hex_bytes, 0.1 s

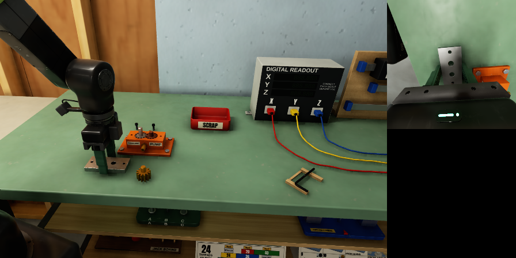R -215 400 530, 0 100 0, 6 0 100, 50. Camera 415, 1 49 87, 100 -2 0

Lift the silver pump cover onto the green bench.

8037FB80A8008008006B9
